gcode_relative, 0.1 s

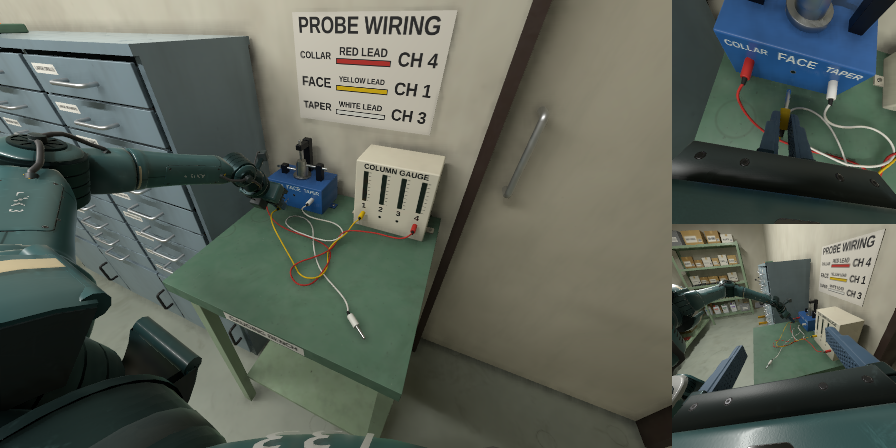R 438 -159 1173, 12 98 -12, 98 -10 15, 110. L 574 514 882, 59 7 -81, 12 -99 0, 13. Base. Head 30 38. Camera 104 44 1313, 68 40 -62, 51 -86 0

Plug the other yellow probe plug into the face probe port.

T2 G91 G1 X4.2 Y0.6 Z0.4 A0.0 B0.0 C0.0 S0.4
